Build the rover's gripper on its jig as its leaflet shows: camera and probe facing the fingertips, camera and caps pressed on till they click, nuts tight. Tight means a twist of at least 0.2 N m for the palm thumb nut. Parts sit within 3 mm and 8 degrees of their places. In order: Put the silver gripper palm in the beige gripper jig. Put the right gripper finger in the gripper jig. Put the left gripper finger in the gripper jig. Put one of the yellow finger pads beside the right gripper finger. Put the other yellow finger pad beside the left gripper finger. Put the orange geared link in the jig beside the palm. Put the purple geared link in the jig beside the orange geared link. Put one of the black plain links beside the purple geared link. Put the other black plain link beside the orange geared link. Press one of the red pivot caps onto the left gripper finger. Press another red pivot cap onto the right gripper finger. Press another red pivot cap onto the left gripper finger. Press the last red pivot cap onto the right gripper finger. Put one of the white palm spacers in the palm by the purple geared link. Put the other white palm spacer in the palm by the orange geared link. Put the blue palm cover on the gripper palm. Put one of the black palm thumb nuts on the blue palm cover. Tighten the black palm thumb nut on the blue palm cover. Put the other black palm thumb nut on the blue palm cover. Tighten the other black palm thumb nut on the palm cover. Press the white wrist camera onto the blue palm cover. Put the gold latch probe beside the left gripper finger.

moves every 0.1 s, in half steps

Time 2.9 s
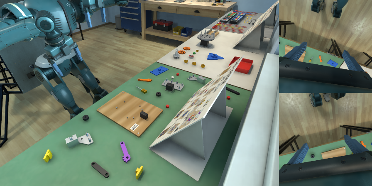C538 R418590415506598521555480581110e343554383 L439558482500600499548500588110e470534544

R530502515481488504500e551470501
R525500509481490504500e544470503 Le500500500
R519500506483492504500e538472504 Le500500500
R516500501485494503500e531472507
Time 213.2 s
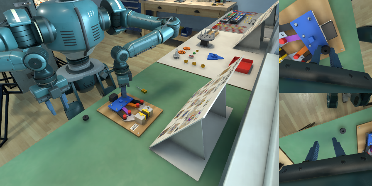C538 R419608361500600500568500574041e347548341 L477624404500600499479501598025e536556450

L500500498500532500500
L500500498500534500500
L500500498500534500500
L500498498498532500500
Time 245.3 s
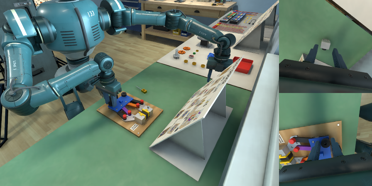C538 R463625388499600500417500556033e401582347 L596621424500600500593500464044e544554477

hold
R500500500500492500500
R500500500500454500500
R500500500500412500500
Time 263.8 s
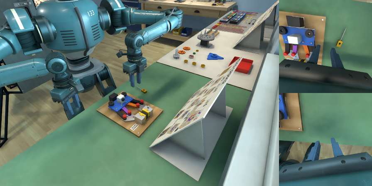C538 R428616369500600500465500406033e360561338 L494614413500600499572501569032e543551471

L553538556500510498500
L535548536500506500500
L519540518
L509524508
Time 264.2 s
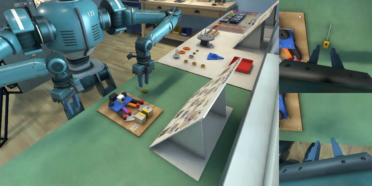C538 R428616369500600500465500406033e360561338 L502622422500600499576501565032e544553484

L502510502500500498500
hold
hold
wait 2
L500508498
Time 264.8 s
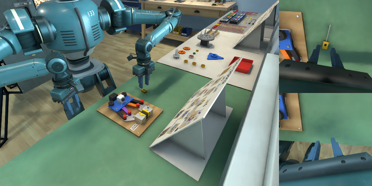C538 R428616369500600500465500406033e360561338 L503624422501600499576500565032e544553484

L500516498
L500532500502498500500
L500542500
L500536502
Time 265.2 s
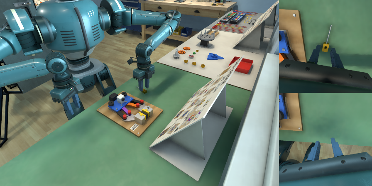C538 R428616369500600500465500406033e360561338 L503630422501600500575500566032e544556483

L500522500
L500510500
L500504500
hold
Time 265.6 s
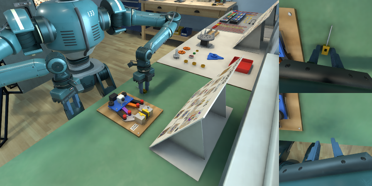C538 R428616369500600500465500406033e360561338 L503633422501600500575500566032e543558482

L500500500500500500475
hold
hold
hold
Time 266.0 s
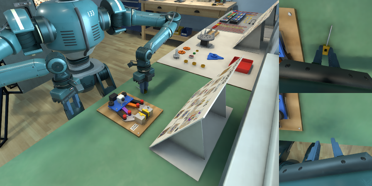C538 R428616369500600500465500406033e360561338 L503633422501600500575500566017e543558482

hold
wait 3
L500490500
L500474500
L501448496500492500500
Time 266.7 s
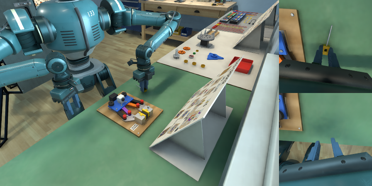C538 R428616369500600500465500406033e360561338 L503629422501600500575500567017e544557483

L500428490500478500500
L503428478500452500500
L503442468500430500500e501472476
L503466460500412500500
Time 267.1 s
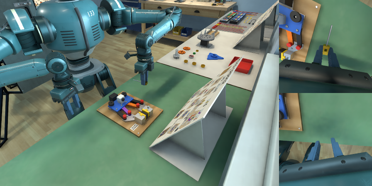C538 R428616369500600500465500406033e360561338 L503615417501600500542500591017e544551481

L504486454500400500500
L504498452500396500500
L504500452500394500500
L504500452498394500500
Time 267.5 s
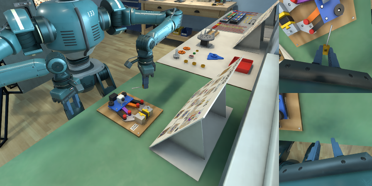C538 R428616369500600500465500406033e360561338 L504614407500600500467500594017e543551472

L504500452498394500500e495500466
L504500452500396500500e493498464
L504500452500396500500e490502459
L504500452500394500500e490502461
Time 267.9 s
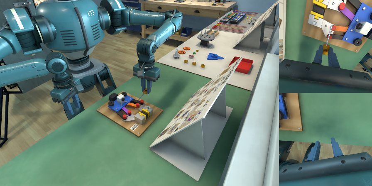C538 R428616369499600500465500406033e360561338 L504615396500600500410500544017e541552463

L504498454500394500500e488504461
L504498454498394498500
L504500454500394498500
L504500452500398500500
